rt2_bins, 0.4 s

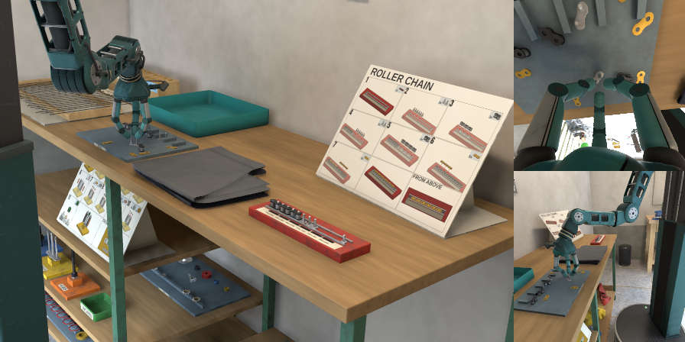R 521 152 47, 0 0 -100, -88 -47 0, 15, tips 0 -16 153, 14 8 152, -14 8 152. Base. Camera -835 -966 551, 83 45 -33, 49 -87 3

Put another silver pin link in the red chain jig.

0 128 128 117 128 128 126 228 128 128 128 128 128 128 128 128 128 128 128 128
